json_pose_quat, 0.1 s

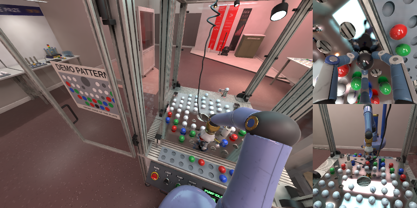R 516 3 82, 0 0 -100, -50 87 0, 38, tips 0 -26 146, 23 14 146, -23 13 146. Base. Head 20 39. Camera 21 181 779, 73 27 -63, 34 -94 0
{"arm": {"position": [0.516, 0.003, 0.082], "rotation": [0.001, -0.259, 0.966, 0.001], "gripper": 0.038, "thumb": [0.000, -0.026, 0.146], "index": [0.023, 0.014, 0.146], "middle": [-0.023, 0.013, 0.146]}, "base": [0.000, 0.000, 0.000], "head": [0.351, 0.680]}

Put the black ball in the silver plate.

{"arm": {"position": [0.516, 0.003, 0.074], "rotation": [0.004, -0.258, 0.966, 0.000], "gripper": 0.023, "thumb": [0.000, -0.021, 0.144], "index": [0.018, 0.011, 0.144], "middle": [-0.016, 0.009, 0.143]}, "head": [0.349, 0.682]}
